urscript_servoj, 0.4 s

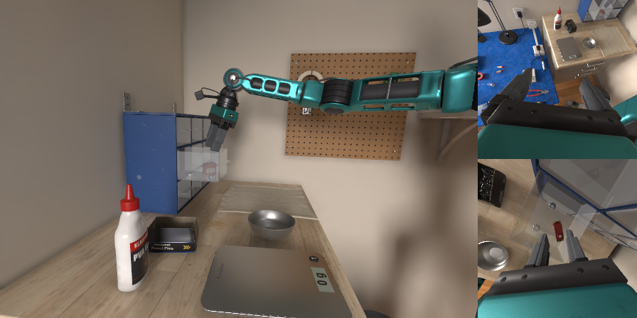R joints 69 83 -51 41 -105 81 -40, 349 -785 204, 23 -21 -95, -10 -98 20, 35. L joints 90 32 -44 120 -86 85 21, 366 7 426, 30 -68 -67, -93 -37 -4, 94. Torso joints 267. Camera 708 -178 282, -60 -78 -17, -80 60 3
servoj([1.2091, 1.4413, -0.8898, 0.7109, -1.8387, 1.4221, -0.6940]) # right
rq_move(161) # right
servoj([1.5623, 0.5585, -0.7750, 2.1003, -1.5061, 1.4839, 0.3745]) # left
rq_move(0) # left
set_torso([0.267])

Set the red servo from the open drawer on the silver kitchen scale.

servoj([1.1757, 1.3420, -0.9004, 0.5317, -1.8239, 1.3171, -0.7773]) # right
